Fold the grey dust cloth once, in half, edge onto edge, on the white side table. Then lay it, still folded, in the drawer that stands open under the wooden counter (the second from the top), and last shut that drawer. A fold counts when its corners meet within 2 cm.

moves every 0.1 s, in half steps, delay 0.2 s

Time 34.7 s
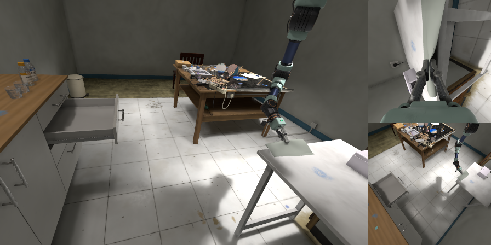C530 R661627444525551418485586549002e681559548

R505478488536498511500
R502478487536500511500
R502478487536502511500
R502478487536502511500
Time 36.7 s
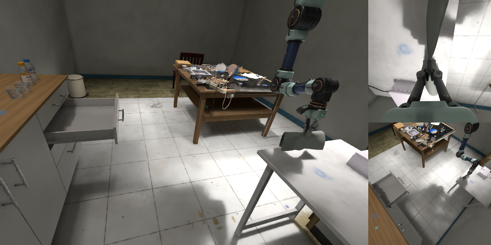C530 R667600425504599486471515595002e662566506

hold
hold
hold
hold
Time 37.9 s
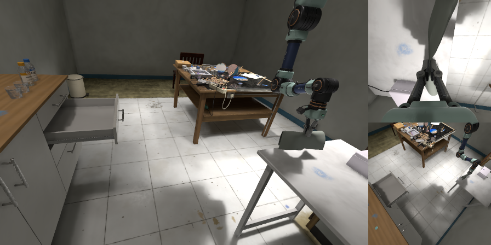C530 R667600425504599486471515594002e662566506

R431486438
R434486441
R436488444503502503500
R432486440
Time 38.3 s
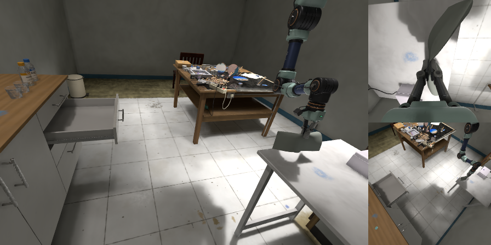C530 R657598415504599487471514595002e660565497

R432486440503500503500
R435488443
R438488443501500502500
R439488447
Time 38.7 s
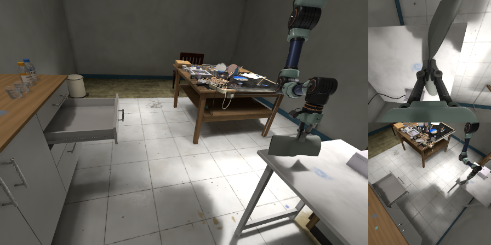C530 R643596403503599489471511595002e656560483

R460490466501500502500
hold
hold
hold
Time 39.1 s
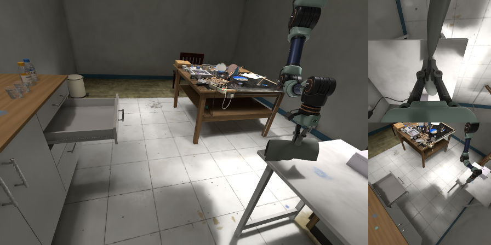C530 R633594394503600491471510595002e650554472

hold
hold
hold
hold
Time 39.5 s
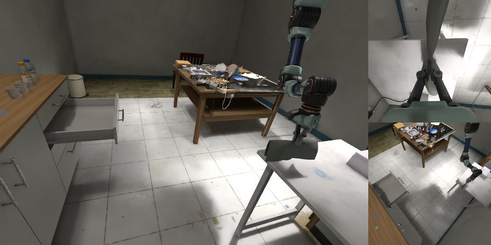C530 R633594394503600490471510595002e650554472

hold
hold
hold
hold
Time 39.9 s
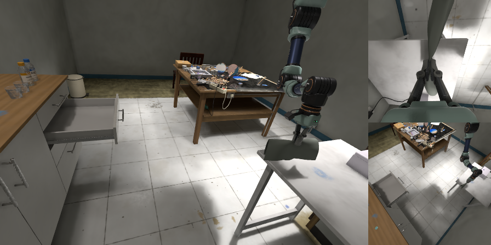C530 R633594395503600490471510595002e650554472

hold
hold
B500499499
B500494494
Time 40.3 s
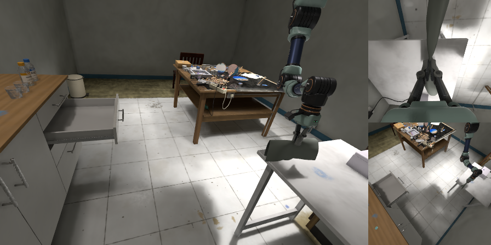C530 R633594395503600490471510595002e650554472

B499486485
B499475475
B498465465
B497457457
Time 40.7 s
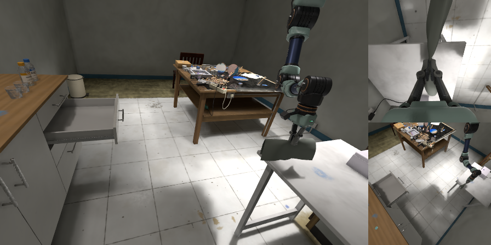C530 R627594395502600490473510596002e647554472

B496450449
B496444442
B495437436
B494432431
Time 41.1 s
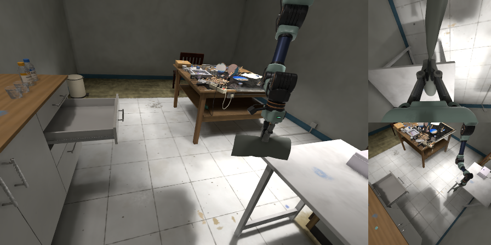C530 R594594396501599490486510598002e626554470

B493430429
B493429427
B493427424
B493428425
